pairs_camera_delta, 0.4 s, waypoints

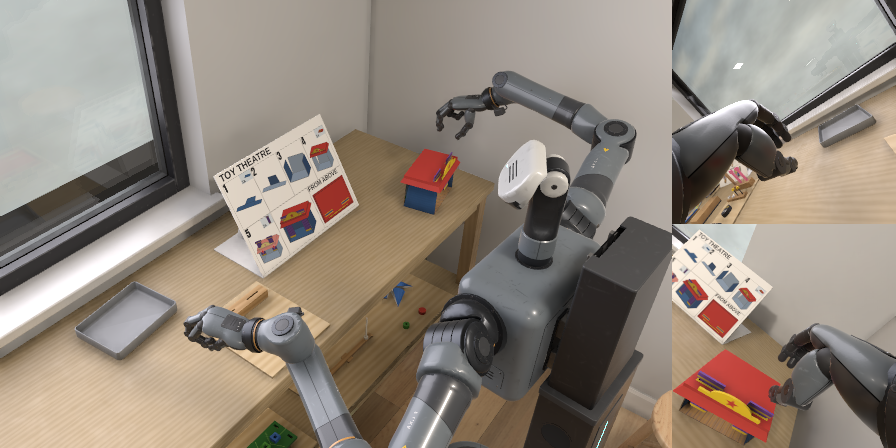R 333 -274 1946, -31 73 61, -86 -49 14, 40, tips 17 19 123, 26 75 124, 6 75 125, -13 40 67. L -265 231 1343, -55 52 65, 76 63 14, 25, tips 17 -26 124, 25 -67 124, 6 -67 124, -13 -40 67. Base. Camera 1196, 0 -79 -61

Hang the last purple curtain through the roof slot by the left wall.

done
